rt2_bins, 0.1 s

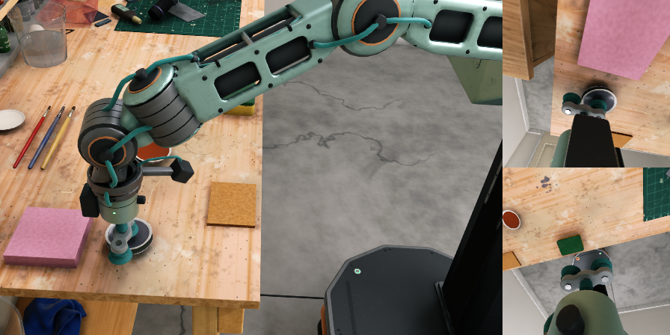R 558 -66 1152, 0 0 -100, 0 -100 0, 40. L 697 432 948, 0 0 -100, 0 -100 0, 40. Camera 534 992 1547, -2 -78 -62, -100 -2 5

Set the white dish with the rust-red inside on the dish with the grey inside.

0 128 128 128 128 128 128 0 128 115 134 128 128 128 0
